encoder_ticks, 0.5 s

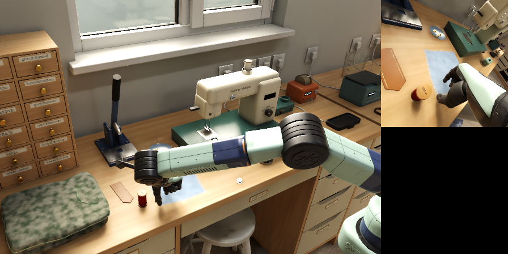R joints 24 63 -20 48 -18 83 112, 528 -443 18, 0 0 -100, -80 -61 0, 21, tips 15 22 124, 15 72 125, 6 44 75, -10 40 66, -21 39 59. Camera 887 263 771, -46 -72 -53, -85 52 3
2316,2770,1822,2597,1849,2989,3323,21,15,22,124,15,72,125,6,44,75,-10,40,66,-21,39,59

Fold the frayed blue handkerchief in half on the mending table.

2316,2777,1822,2598,1850,2982,3327,3,15,28,124,15,65,126,6,44,75,-10,40,66,-22,38,60
